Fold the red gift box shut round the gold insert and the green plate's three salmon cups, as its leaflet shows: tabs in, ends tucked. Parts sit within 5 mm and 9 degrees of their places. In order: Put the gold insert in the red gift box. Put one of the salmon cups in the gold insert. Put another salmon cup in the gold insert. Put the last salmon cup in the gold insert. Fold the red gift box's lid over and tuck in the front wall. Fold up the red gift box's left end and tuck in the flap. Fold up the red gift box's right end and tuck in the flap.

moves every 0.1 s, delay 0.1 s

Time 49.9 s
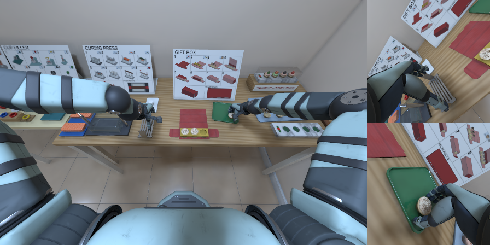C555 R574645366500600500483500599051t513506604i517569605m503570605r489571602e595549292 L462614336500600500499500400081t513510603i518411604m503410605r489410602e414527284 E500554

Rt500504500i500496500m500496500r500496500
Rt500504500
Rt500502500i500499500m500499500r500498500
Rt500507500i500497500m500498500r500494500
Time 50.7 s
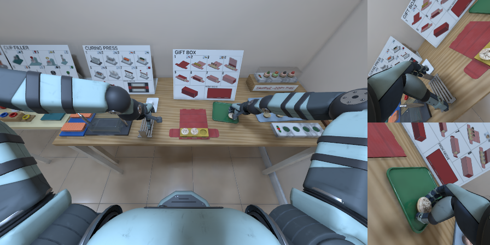C555 R574645366500600500483500599038t513514605i517565605m503564605r490560602e595549292 L462614336500600500499500400081t513510603i518411604m503410605r489410602e414527284 E500554

Rt500507499i500496500
hold
hold
hold
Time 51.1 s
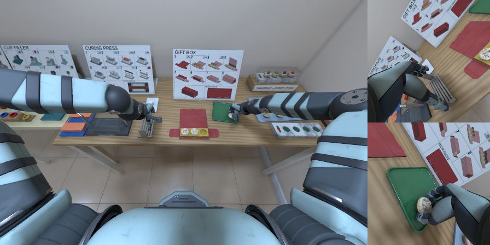C555 R574645366500600500483500599038t513513604i518564605m503564605r490558602e595549292 L462614336500600500499500400081t513510603i518411604m503410605r489410602e414527284 E500554

hold
Rt501506500
Rm500498500
R498489499i500497500
R496473498t500505499
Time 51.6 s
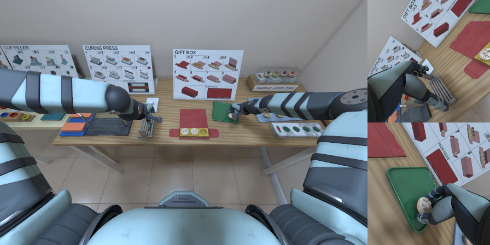C555 R573644366500600500483500599038t513513605i518564605m503564605r490558602e595548291 L462614336500600500499500400081t513510603i518411604m503410605r489410602e413527284 E500554

R487465492t500504500i500498500
R474471483t500503500m500498500e498479490
R463482475t500502500m500499500
R457492472i500499500
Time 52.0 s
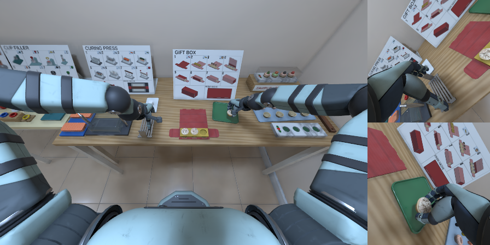C555 R564632361500600500483500599039t513512605i518564606m503564605r490558602e594539287 L462614336500600500499500400081t513510603i518411604m503410605r489410602e414527284 E500554

R453496471
R451497471t500502500
R451497471
R452499471
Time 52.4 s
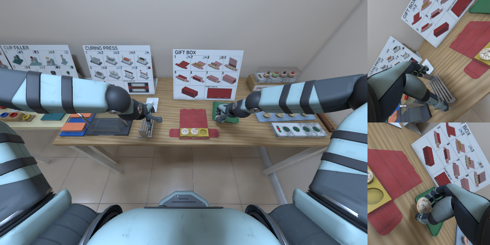C555 R544631349500600500483500599040t513512605i518565606m503564605r490558602e585533290 L462614336500600500499500400081t513510603i518411604m503411605r489410602e414527284 E500554

R457505473
R463514476
R475515483
R489508492
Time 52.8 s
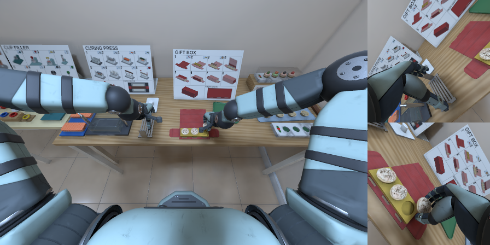C555 R529636339500600500483500599040t513512605i518565606m503564605r490558602e572533295 L462614336500600500499500400081t513510603i518411604m503410605r489410602e414527284 E500554

R498501498
hold
hold
hold
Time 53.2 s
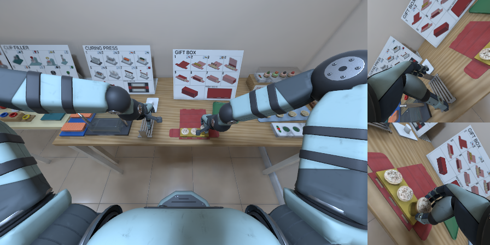C555 R528636339500600500483500599040t513512605i518565606m503564605r490558602e571533296 L462614336500600500499500400081t513510603i518411604m503411605r489410602e414527284 E500554

hold
R501500500
hold
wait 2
R500508498
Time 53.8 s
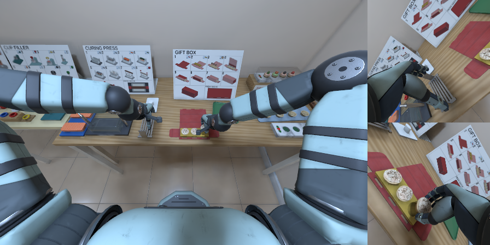C555 R528636339500600500483500599040t513512605i518565606m503564605r490558602e571533296 L462614336500600500499500400081t513510603i518411604m503410605r489410602e414527284 E500554

R499516498
R500517498
R500513498e502513507
R500510498e502511505
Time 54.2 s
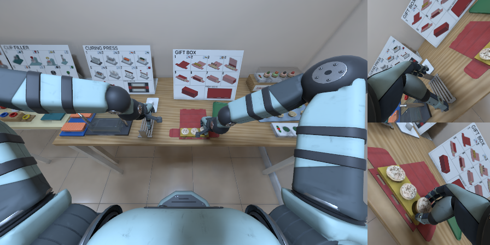C555 R528641339500600499483501599040t513512605i518565606m503564605r490558602e570537298 L462614336500600500499500400081t513510603i518411604m503410605r489410602e414527284 E500554

R500508498
R501505499
hold
hold
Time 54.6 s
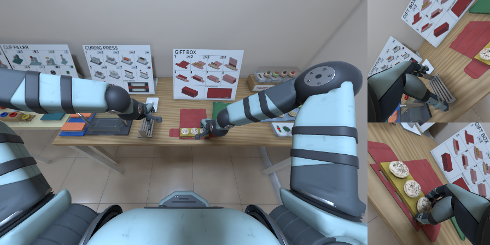C555 R528645339500600500483500599039t513512605i518564606m503564605r490558602e571540300 L462614336500600500499500400081t513510603i518411604m503410605r489410602e414527284 E500554

R500500499
Rt500501500
Rt500499500i500501500m500501500
Rr500501500
Rt500499500i500502500m500502500r500502500
Rt500498500i500502500m500502500
Rt500496500i500504500m500504500r500504500
Rt500494500i500509500m500509500r500508500
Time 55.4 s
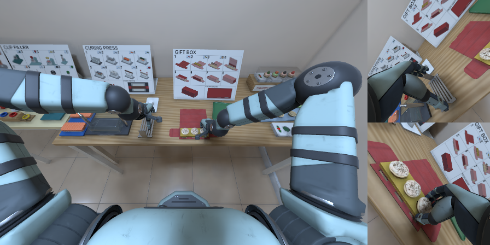C555 R528645339500600500483500599042t513511605i518565605m503565605r490560602e571540300 L462614336500600500499500400081t513510603i518411604m503410605r489410602e414527284 E500554

Rt500492500i500513500m500513500r500513500
Rt500491499i500513499m500513499r500515500
Rt500494500i500506500m500506500r500511500
Rt500497500i500501500
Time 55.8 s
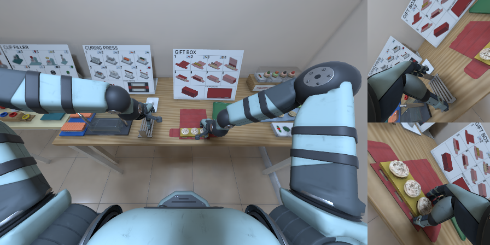C555 R528645338500600500483500599062t513503605i518578605m503578605r489573603e571540300 L462614336500600500499500400081t513510603i518411604m503410605r489410602e414527284 E500554

hold
Rm500499500
Ri500499500
hold
R500497499
R501487499
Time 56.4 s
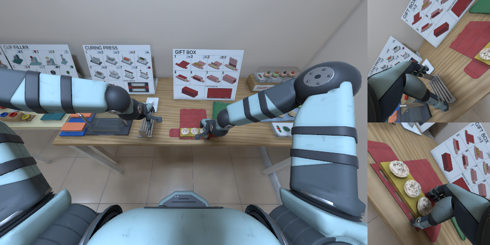C555 R528644338500600500483500599067t513500605i518579605m503579605r489578602e571539300 L462614336500600500499500400081t513510603i518411604m503410605r489410602e414527284 E500554

R501476500
R499471502
R495473505
R487486518499501500500
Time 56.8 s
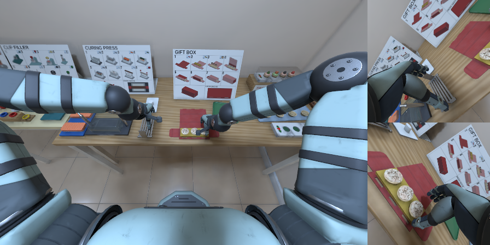C555 R528635339500600500483500599066t513500605i518579605m503579605r489578602e572534296 L462614336500600500499500400081t513510603i518411604m503410605r489410602e414527284 E500554

R478500531498502500500
R474510537498503500500
R473512537498503500500
R473512536498503499500
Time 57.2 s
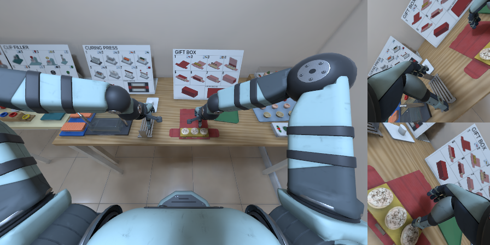C555 R517637354500600496487504599066t513500605i518579605m503579605r489578602e560538300 L462614336500600500499500400081t513510603i518411604m503410605r489410602e414527283 E500554

R472512536498503499500
R471512536498503500500
R471513537499502500500
R473513537499502500500
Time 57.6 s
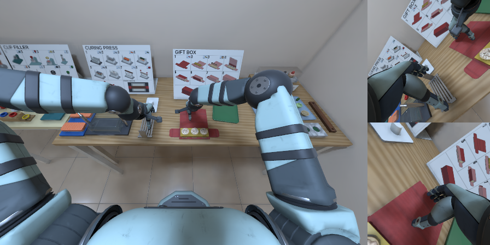C555 R505642370501600493491508599066t513500605i518579605m503579605r489578602e544551306 L462614336500600500499500400081t513510603i518411604m503411605r489410602e414527284 E500554

R476512535499503500500
R484506523
hold
hold
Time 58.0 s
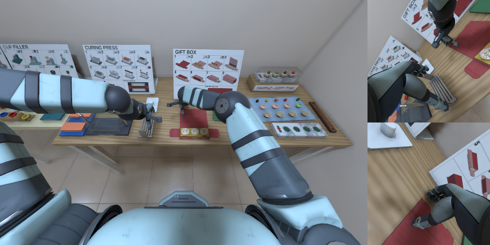C555 R498646380501600491493509599066t513500605i518579605m503579605r489578602e533563306 L463614336500600500499500400081t513510603i518411604m503410605r489410602e414527283 E500554

R502498499
hold
hold
hold
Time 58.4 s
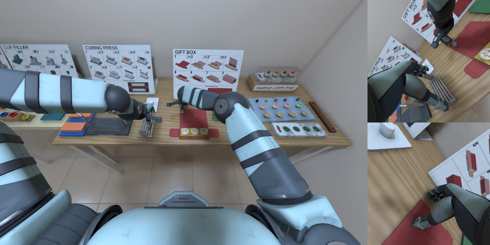C555 R498645380501600491493509599066t513500605i518579605m503579605r489578602e533563306 L462614336500600500499500400081t513510603i518411604m503411605r489410602e414527283 E500554

hold
R502499498
R503499497
hold
hold
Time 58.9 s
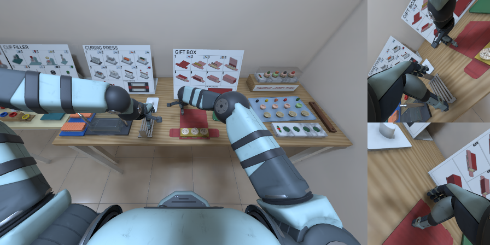C555 R498646380501600491493509599066t513500605i518579605m503579605r489578602e534563306 L462614336500600500499500400081t513510603i518411604m503410605r489410602e414527283 E500554

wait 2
Rt500498500i499503500m500491498r500497500
Rt500495500i497506500m501474489r500482495
Rt500492499i496509499m502461470r501462479
Rt500492498i496507498m502469465r502461461
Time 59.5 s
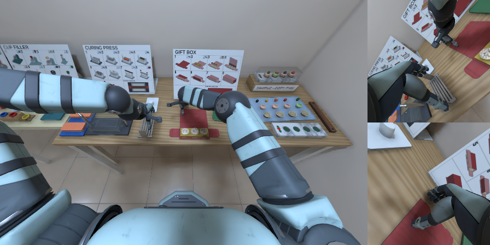C555 R498646380501600492493509599065t513497605i517582605m503567602r489572602e534563306 L462614336500600500499500400081t513510603i518411604m503410605r489410602e414527283 E500554

Rm501485473r502476460
Rt500497499
Rm500499494
Rm500500496r500500497
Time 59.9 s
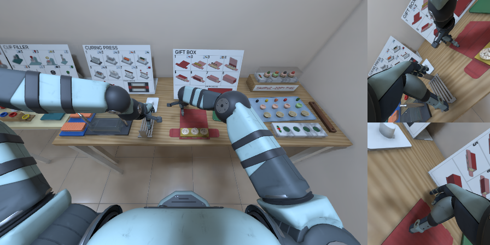C555 R498646380501600492493509599061t512490603i513589604m505537566r491533557e534563306 L462614336500600500499500400081t513510603i518411604m503410605r489410602e414527283 E500554

hold
Rt500507502i500492502 L505501499500498499500t500498501i500502501m500502500r500502500
Rt500510499i500489497 L518507498501492496500t500495501i500505501m500506500r500506500
R501499499t500513494i500487493 L532513496502487493500t500492501i500508501m500509500r500509500
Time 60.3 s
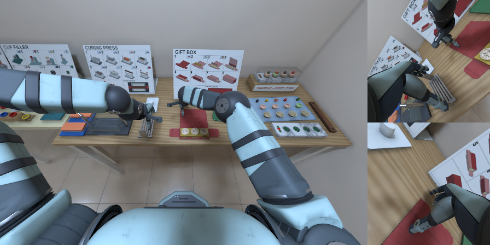C555 R498646380501600492493508599056t512492604i513585605m505537563r491534556e534563306 L464614336501600500501500400081t513509604i518412605m503412605r489411602e418527286 E500554

Rt500512488i500489488 L541516496503484491500t500490500i500510500m500510500r500510500e547505526
Rt501510488i500496494 L544516496503482491500t500489500i500510500m500510500r500510500e552509526
Rt500504494i500497494 L542520495503482491500t500489500i500510500m500511500r500510500e555513523
Rt500502498i500500499 L537525495503483491500t500489500i500510500m500511500r500511500
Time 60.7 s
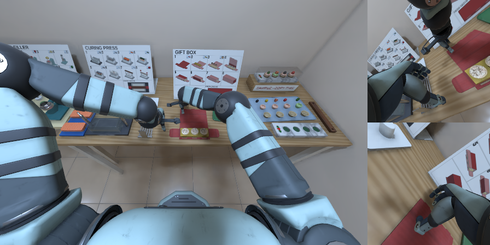C555 R498646380501600491493509599034t513508593i513572595m505537563r491534556e533563306 L481621335513599505525502403060t513497604i518425605m503424605r490424602e439530295 E500554

Rt500506500i501493498m500500498r500500499 L529533496502487492500t500494500i500503500m500501500r500506500
Rt500501499i500499499m501500500r501500500 L520539497502491495500t501480497i500510499m500504499r500505500
Rt500504500i500496499m500500499r500500499 L510540498501495497500t500499500i500502500m500503500r500501500
Rt501509497i501491496m500500497r500500498 L504534499t500498500i500503500m500502500r500502500
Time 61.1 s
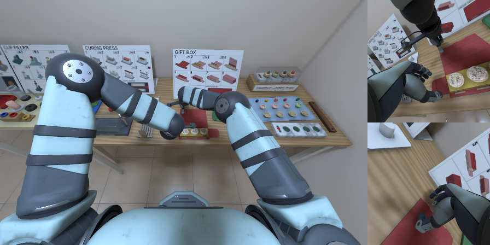C555 R498646380501600492493509599028t513511592i513568592m505537562r492534555e533563306 L492636334521597511541502409036t513482604i518435605m503431605r490432602e455541302 E500554

Rt500498499i500501499m500500501r499500500 L500520499t499506501i500499500m500502500
Rr500500501
Rm500500502
hold
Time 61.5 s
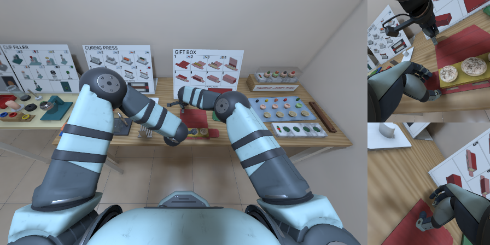C555 R498646380501600492493509599028t513511591i513567591m505537562r491534555e533563306 L492643334522597511542501409039t512486604i518435605m503434605r490434602e457545304 E500554

Lt500501500
hold
L501499499
hold
hold
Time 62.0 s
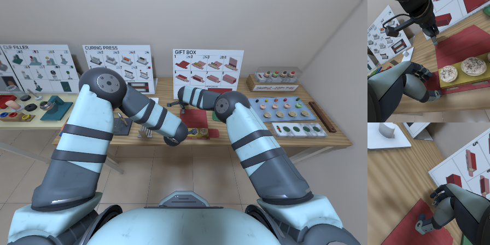C555 R498646380501600492493509599031t513509591i513568591m505537562r492534555e533563306 L492643334522597511542501409040t512487604i518435605m503434605r490434602e457545304 E500554

R500500499 L500500499
R500505498 L501506498
R500511497 L501513498
R501513497 L501515498
R502511498 L500512499
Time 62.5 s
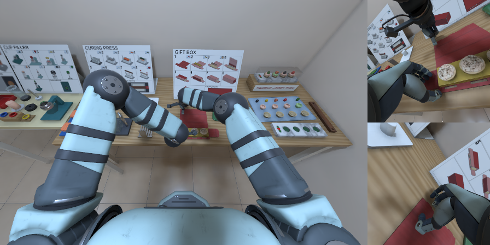C555 R498649380501600491493509599031t513509591i513569591m505537562r492534555e533565306 L493647334521597511542501409040t512487604i518435605m503434605r490434602e458548305 E500554

R501506498 L501508498500500500500
R501502498 L501508498m500500501
R501501496
R501500493 Lm499499502r499498502
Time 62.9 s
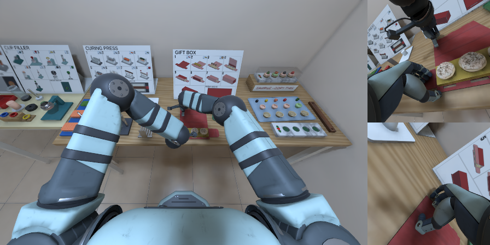C554 R498651379501600492493508599031t513509591i513569591m505537562r492534555e533566307 L492648335520597513542504409039t512487604i518435605m504435604r490436601e460549306 E500554

R500499490 Lr499497502
R500499490 Lm499498502r499496502
R500500493i500498500 Lm499497502
R500500496 Lr499495502
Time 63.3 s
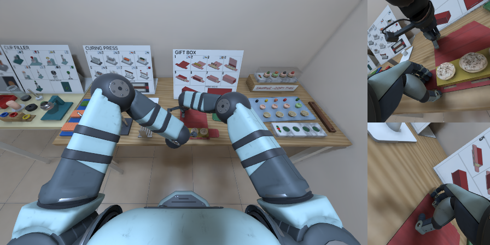C555 R498651377501600492493508599033t513509591i513573591m505537562r492534555e534563307 L492648335520597513542504409039t512487604i518435605m503436604r490436601e460549305 E500554

R500496497i500494500 Lm500496502
R500490497i500493500 Lr499494502
R500486497i500491499
R500486496i501490499 Lm500495502r499493502
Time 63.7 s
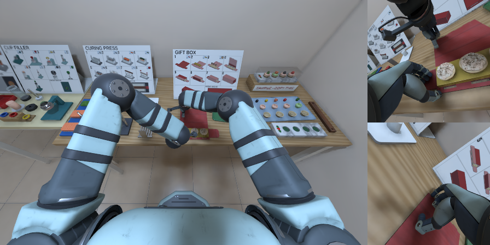C555 R498649376501600492493508599034t513509591i512574592m505537562r492534555e535561307 L492648335520597513542504409039t512487604i518435605m503436605r489436601e460549305 E500554

R500487494499500500500i501490499
R500487493 Lr499493502
R499487492i501489498 Lm499495503r499492502
R498488491 Lm499494503
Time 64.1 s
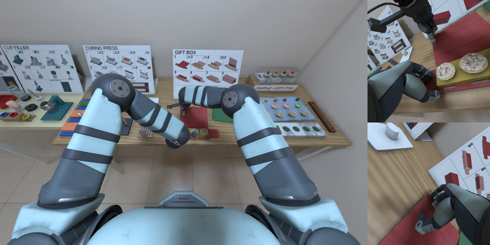C555 R499642375501600492494508600033t513509591i512573592m505537562r492534555e537555306 L492648335520597513542504409039t512487604i518435605m503436605r490436602e460549305 E500554

R498489490i502488498 Lr499492502
R498490489i502487498 Lm500494502r499492502
R498490488i502487497 Lr500491502
R499492489i502486497 Lm500494502
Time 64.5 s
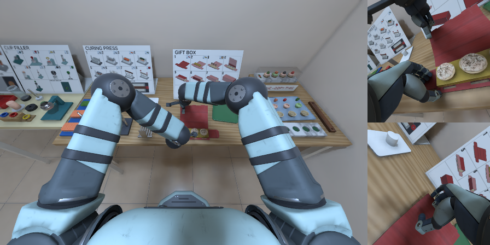C555 R499636373500600493494507600033t513509591i512572592m505537562r492534555e538549305 L492647335520597513542504409039t512487604i518435605m503435605r489435602e460549305 E500554

R500496499
R500501512 Lm500494502
R501509520498500500500
R501515522497500500500i500501501 Lr499492501
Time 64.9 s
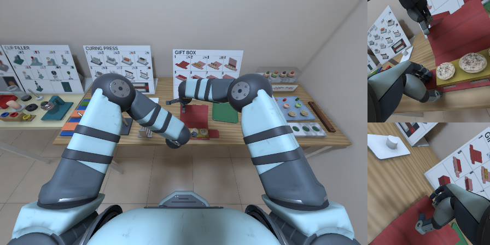C554 R499634375501600491494509599026t513509591i514560589m505537562r492534555e537552306 L493647335519597514542504409040t512487604i518435605m504434606r490434603e460549306 E500554

R502521519492500499500i499508502
R502522514489500499500i499509502
R501514507493500500500 Lm499495501
R500504502498500500500
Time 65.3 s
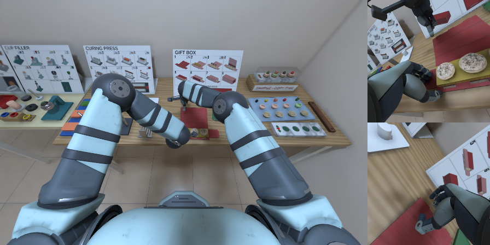C554 R500643381501598480494520598030t513509591i513567591m505537562r492534555e530567306 L493647335519597514542504409040t512487604i518435605m504434605r490434602e460549306 E500554

hold
hold
Lr499492501
hold
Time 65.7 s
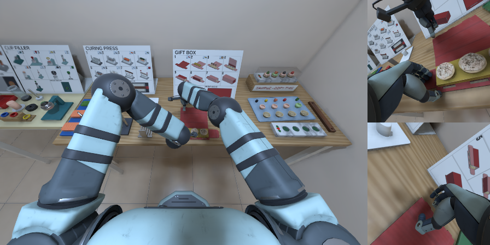C554 R500643381501598479494521598031t513509591i513568591m505537562r492534555e529567306 L493647335519597513542504409040t512487604i518435605m503434605r490434602e460549306 E500554

R499501501
R499501502
hold
hold
hold
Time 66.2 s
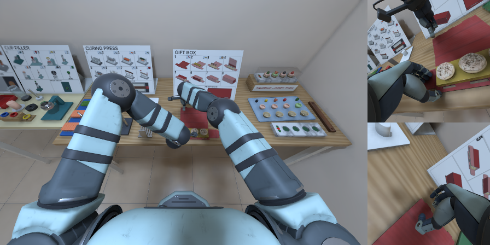C554 R499643382501598479494521598031t513509591i513568591m505537562r492534555e529569306 L493648335520597513542504409040t512487604i518435605m503434605r490434602e460549306 E500554

R502507500499501500500
R503513499499502500500 Lm499496502
R503516498498502500500
R503515497498502500500
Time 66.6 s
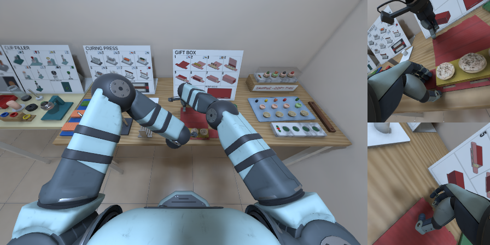C554 R500646382501598479495521598031t513509591i513568591m505537562r492534555e528571306 L493648335520597513542504409040t512487604i518435605m503434605r489434602e460549306 E500554

R502510491 Lm500496502r499492501
R501504486501501500500
R501502488507501500500
R500504492513500500500
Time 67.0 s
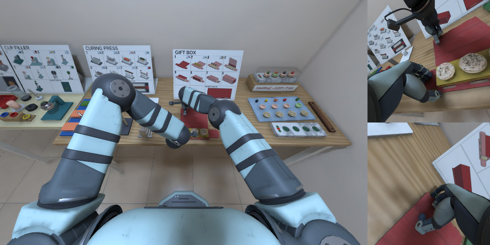C554 R501650378501597478497522597031t513509591i513568591m505537562r492534555e531569307 L493648335520597513542504409040t512487604i518435605m503434605r489434602e460549306 E500554

R500506496516500501500
R499506498516500501500
R499505498516500500500
R499504497516500500500i499498499
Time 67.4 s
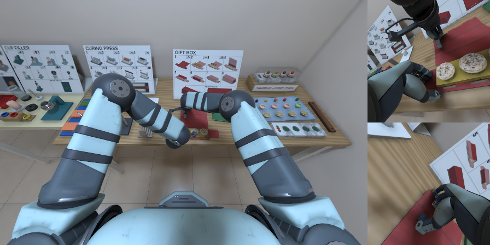C554 R501651377500600501498499600031t512510591i513571592m505537562r492534555e537562308 L493648335520597514542504409040t512487604i518435605m503434605r489433602e460549306 E500554

R500504497516499501500e505500501
R500504496517499501500e504504502
R501504495517500500500i500497499 Lm500497502r499493501
R500504493515500500500
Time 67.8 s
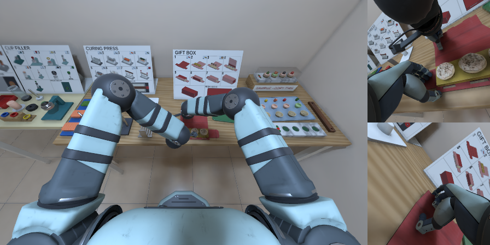C554 R501650377499597525497475597030t512511590i513571592m505537562r492534555e539561308 L493648335520597514542504409040t512487604i518435605m503434605r490433602e460549306 E500554

R500505495510500500500
R500506497504500500500t501495500i500497499
R500506500496500499500
R500506502489500499500t502493501
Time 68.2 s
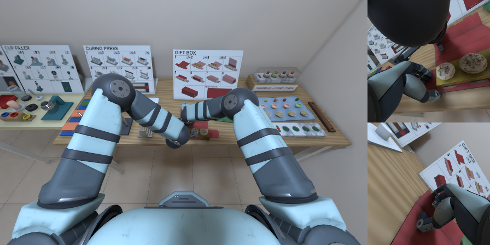C554 R501649376499594535498465594028t512513590i513570591m505537562r492534555e538561308 L493648335520597514542504409040t512487604i518435605m503434605r490433602e460549306 E500554

R500505504486500500500i500497500 Lr498494501
R500504504486500500500t502493500
R500502506486500499500
R500499508485500499500i500498499 Lr499494501
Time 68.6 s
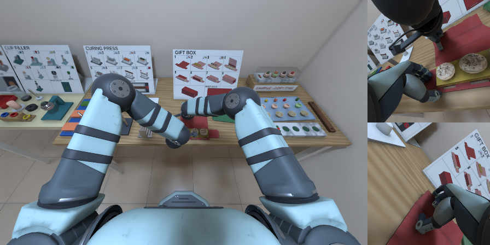C554 R501650377499599516498484599031t513509591i513568592m505537562r492534555e539561308 L493648335520597514542504409040t512487604i518435605m503435605r489433602e460549306 E500554

R500494510484500500500
R500488511484500500500t500500499
R500481510485500499500t499503499i500502500
R500476507487500499500
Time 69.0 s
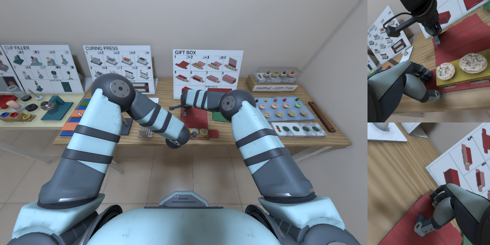C554 R501647380500600495497505600033t514506591i513566591m505537562r492534555e536563308 L493648335520597514542504409040t512487604i518435605m503435605r489433602e460549306 E500554

R499482504492500500500t499503500
Lm500495502
hold
hold
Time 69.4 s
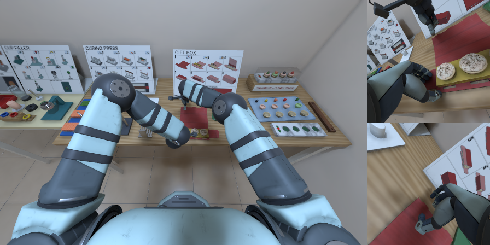C554 R501641382500598483497517598031t513509591i513568591m505537562r492534555e532564307 L493648335520597514542504409040t512487604i518435605m503435605r490433602e460549306 E500554

Ri500501502 Lr499495501
Rt501497506i500506508m500501510r500499504
Rt502490511i502513513m499508527r499501521
Rt500484511i503516510m498532539r498522542
Rt501484506i504511505m499550531r498546542
